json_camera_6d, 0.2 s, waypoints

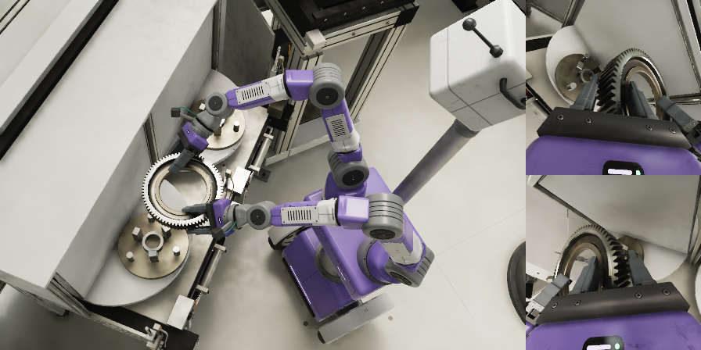R -265 -32 1374, -65 74 19, -37 -52 77, 51. L -202 125 1311, -91 9 40, -17 -97 -17, 52. Camera 2221, 12 -44 -89
{"right": {"position": [-0.265, -0.032, 1.374], "rotation": [-0.664, -0.431, -0.611, -0.370, -0.521, 0.769], "gripper": 0.051}, "left": {"position": [-0.202, 0.125, 1.311], "rotation": [-0.375, 0.224, -0.900, -0.173, -0.970, -0.169], "gripper": 0.052}}

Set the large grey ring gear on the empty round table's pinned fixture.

{"right": {"position": [-0.242, -0.077, 1.372], "rotation": [-0.647, -0.456, -0.612, -0.375, -0.508, 0.775], "gripper": 0.041}, "left": {"position": [-0.186, 0.062, 1.310], "rotation": [-0.381, 0.196, -0.904, -0.123, -0.979, -0.161], "gripper": 0.043}}
